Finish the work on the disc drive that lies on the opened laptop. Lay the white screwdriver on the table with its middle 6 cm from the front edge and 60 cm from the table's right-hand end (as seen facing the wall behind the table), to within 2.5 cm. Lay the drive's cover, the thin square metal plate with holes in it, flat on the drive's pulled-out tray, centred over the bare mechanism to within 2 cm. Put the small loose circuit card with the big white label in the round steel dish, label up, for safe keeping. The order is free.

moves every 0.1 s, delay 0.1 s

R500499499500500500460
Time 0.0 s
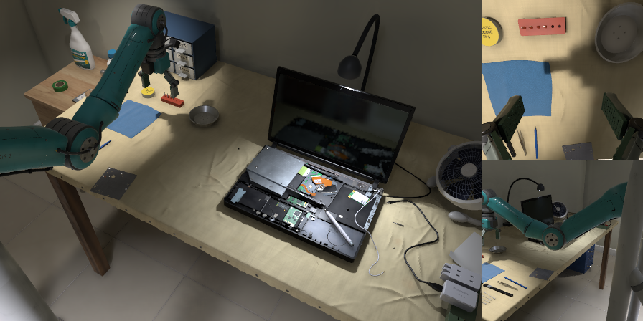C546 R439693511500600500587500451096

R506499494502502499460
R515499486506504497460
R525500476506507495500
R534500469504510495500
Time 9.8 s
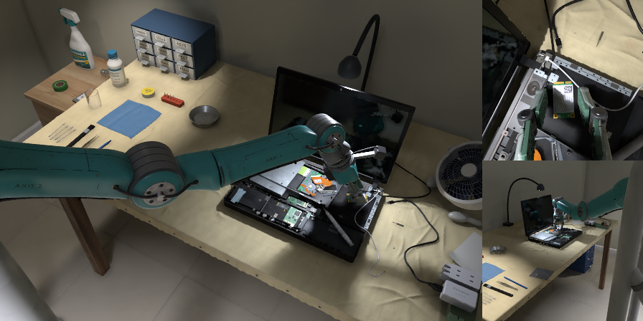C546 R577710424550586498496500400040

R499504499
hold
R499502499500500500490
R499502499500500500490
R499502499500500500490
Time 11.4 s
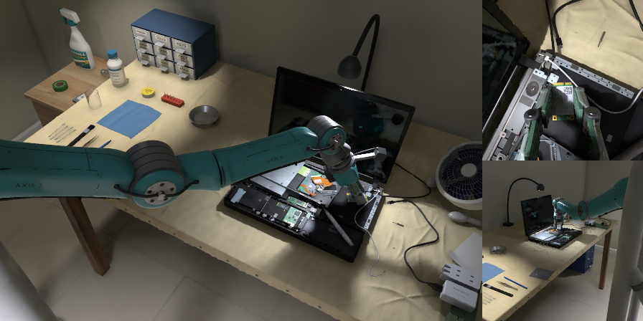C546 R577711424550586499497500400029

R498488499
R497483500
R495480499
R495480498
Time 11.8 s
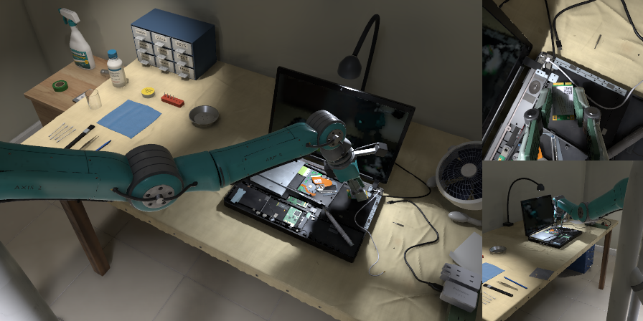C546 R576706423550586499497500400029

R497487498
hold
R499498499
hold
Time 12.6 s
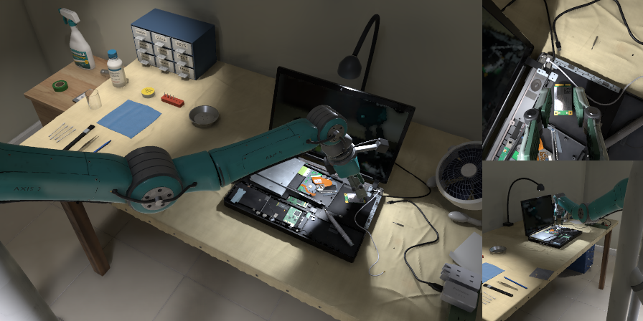C546 R576704423548588499497501400028

R502511500501500504500
R499509499
R498506499
R498506499
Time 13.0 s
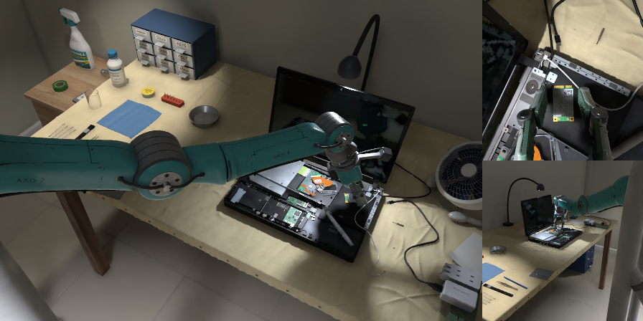C546 R577710423544590500497501400041

R499505500
hold
R498503499500500500485
hold
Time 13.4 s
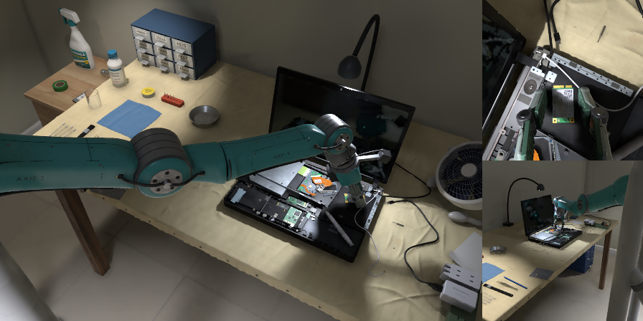C546 R577711423544590499497501400041

hold
hold
hold
hold
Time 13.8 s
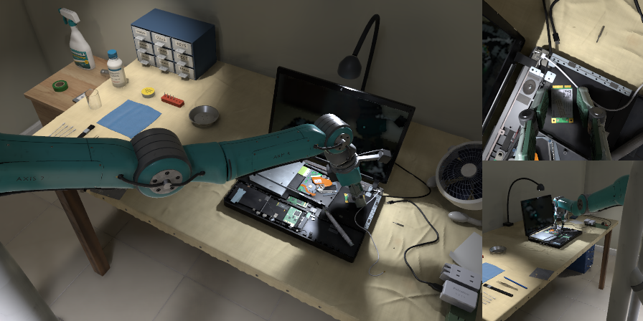C546 R577711423544590499497500400031

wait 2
R498502501
R499500501
R498497501
R497495500
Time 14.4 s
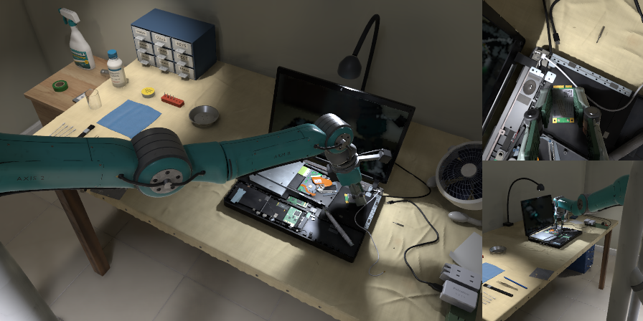C546 R577711423544590499497500400029

R497488498
R496483498
R494481499
R493480501
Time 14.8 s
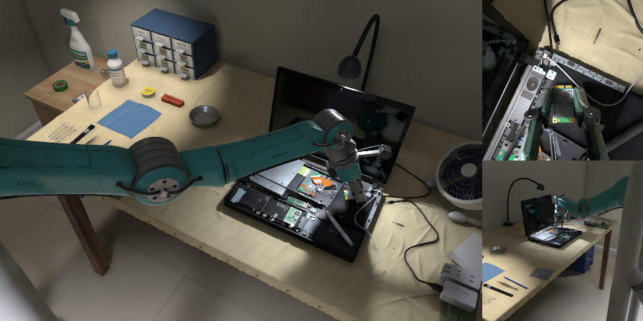C546 R575706423544590500497501400029

R495487500
hold
R499498499
hold
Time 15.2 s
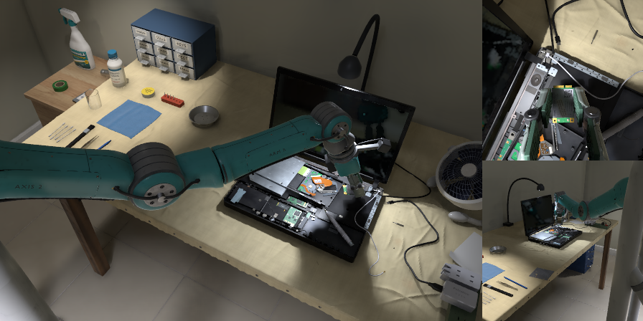C546 R574702423544590500497501400029

R497498501
R485496505500499500500
R471494510
R460494515500499500500
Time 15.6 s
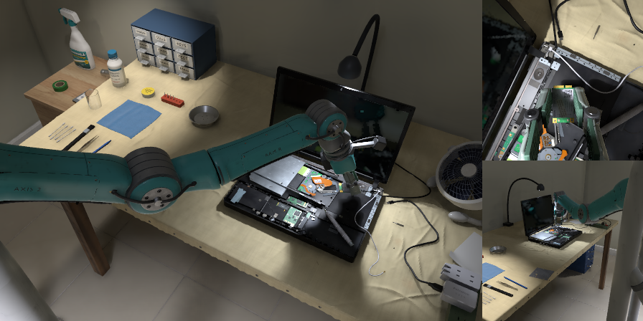C546 R570701425544590500498501400029

R453495519500498500500
R450497522500498500500
R450497525500498500500
R451498526500498500500
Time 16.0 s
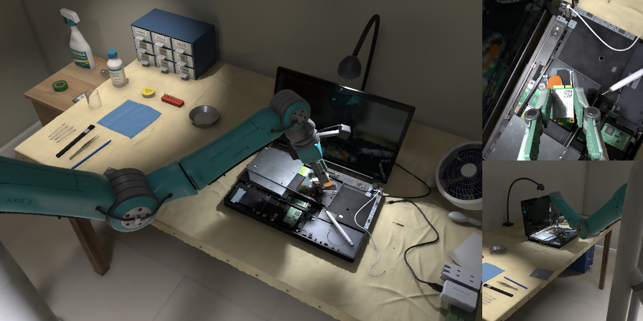C546 R550699433544590501500501400029

R451498526500498500500
R452498527
R454498529500498501500
R455498529500498501500
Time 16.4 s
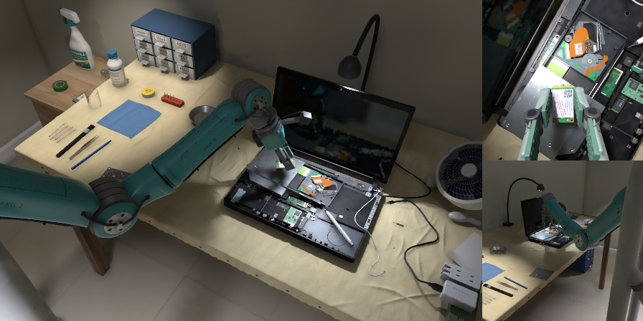C546 R529699445544590503503502400029

R455497528500498500500
R455498529500498500500
R455500530
R456500532500498501500
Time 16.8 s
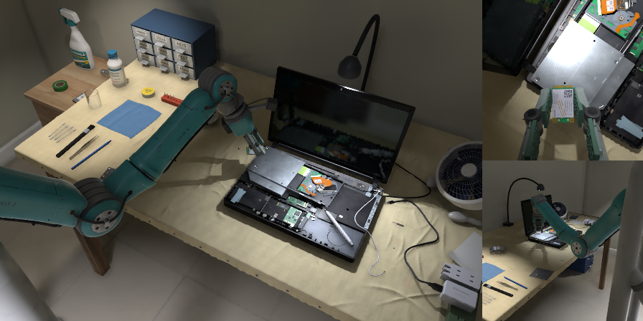C546 R510699458544590504506502400029

R458501533
R460501534500498500500
R462502536500498500500
R466503540500498500500
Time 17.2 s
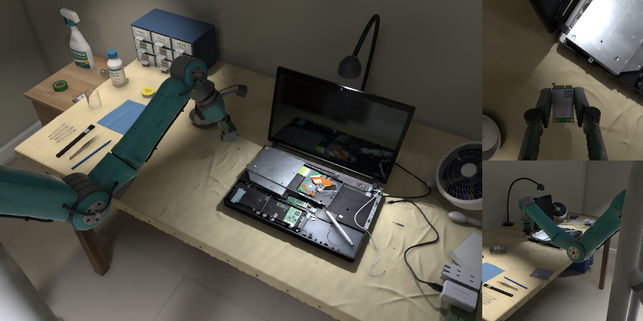C546 R491700473544590505509501400029

R470503543500498500500
R470503543500498501500
R470502543501498501500
R470504544501498500500
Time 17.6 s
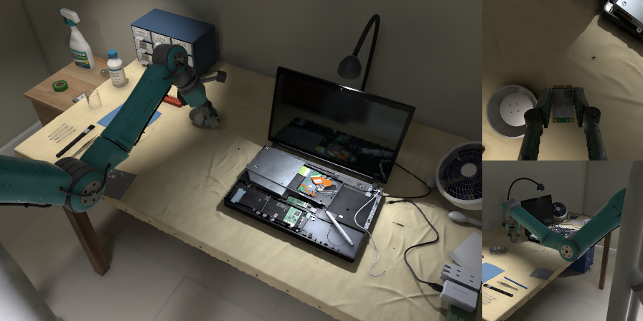C546 R478702492543590506511501401029

R471505544501498500500
R477504536500498500500
R485503525500498500500
R493501512
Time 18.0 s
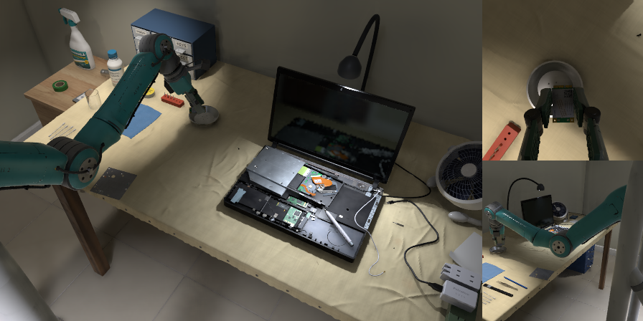C546 R467704509543590506514500401029

R498498503
hold
hold
R500499499
hold
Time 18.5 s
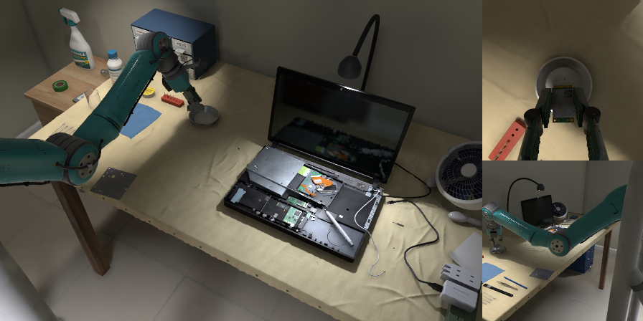C546 R466704512543590507515501401029

R500499499
R501499499
hold
R500499499
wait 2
R507507500
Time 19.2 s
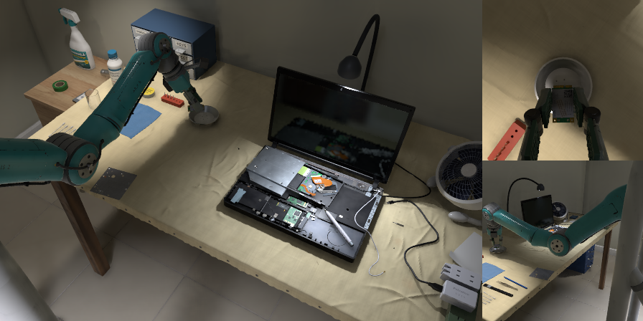C546 R466705512543590507515501401029

R513515500
R513518500
R509517500
R504514499
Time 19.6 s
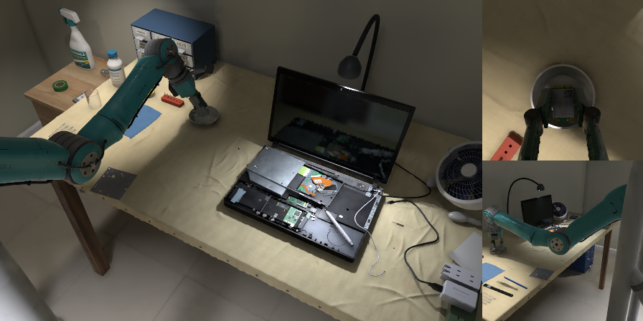C546 R470711512543590507515501401029

R500511499
R499506499
hold
hold
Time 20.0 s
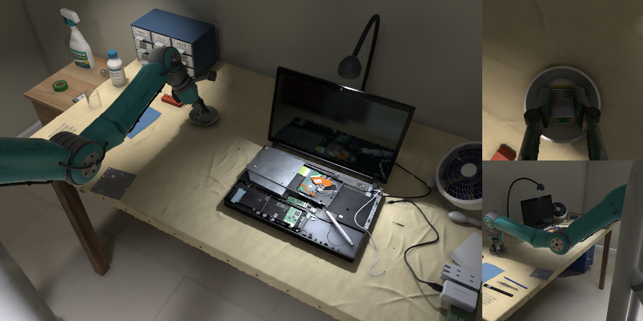C546 R471716512543590507515501401029

R499499499500500500507
hold
hold
hold
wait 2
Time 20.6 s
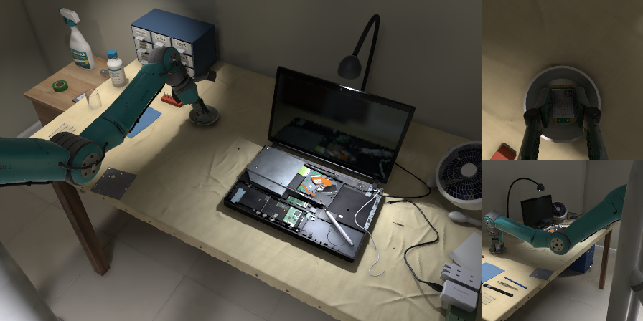C546 R471716512543590507515501401033

hold
hold
hold
hold
hold
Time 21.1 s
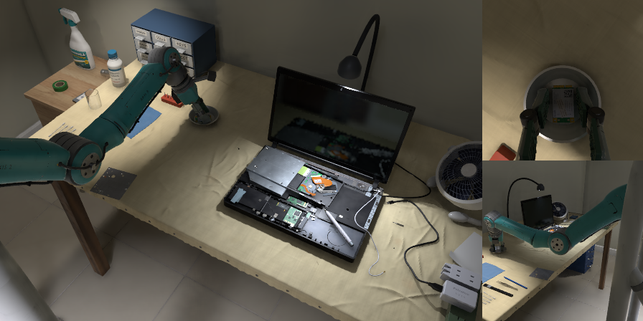C546 R471716512543590507515501401036

hold
R498487499501501500500
R497477497501502502500
R493479492502506505500
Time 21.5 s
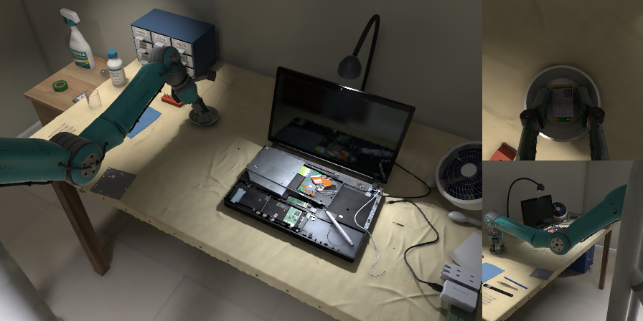C546 R471714512543590507514501401036

R489485487503511508500
R486487485504514510500
R486488484504514511500
R486491482504514512500
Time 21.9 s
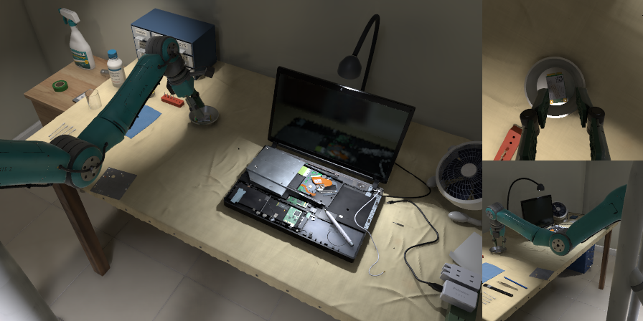C546 R466707507534594506500507400036

R486495481503515512540
R485498481503515511540
R484499482504515511540
R483499481504515512540
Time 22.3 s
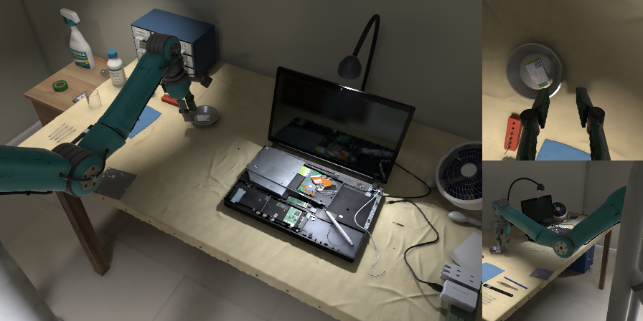C546 R460705500520598506477510403036

R482499479504514512540
R482500479504514511540
R482501480504515511539
R483500481505515511500
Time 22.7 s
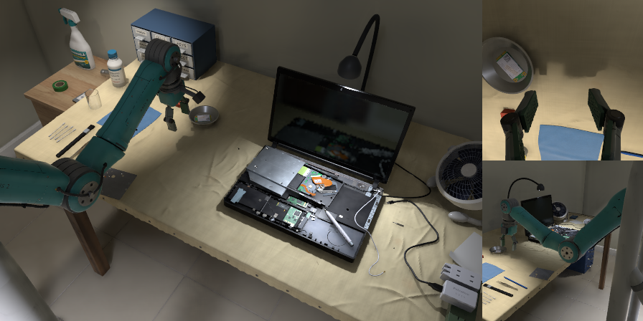C546 R452705491505599510455511412075

R483499481507514510500
R483499481508514510500
R484499481507514510500
R484500481506514511500
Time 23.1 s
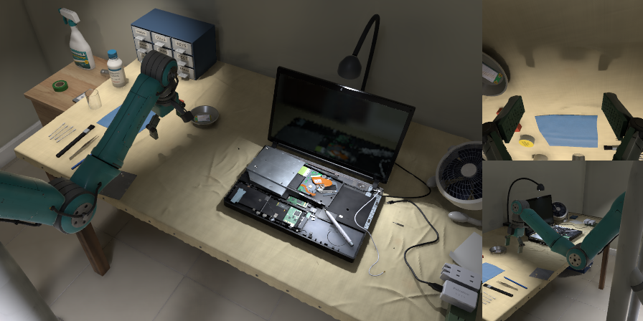C546 R445705483493598520435511425096

R484501481506514511500
R484501481506514509500
R484500481507514506500
R484500482509515504500
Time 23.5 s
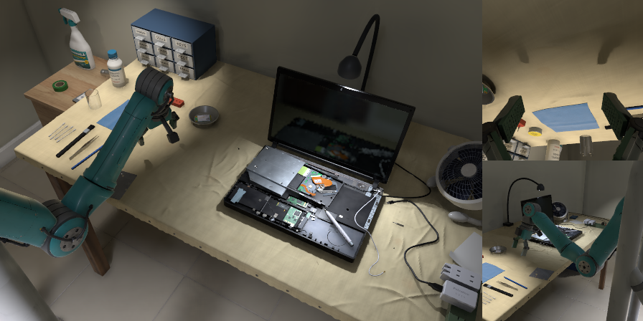C546 R438705475485594532419506442096

R484500482510515503500
R484501482511514502500
R484502483512513501500
R485502483512514501500
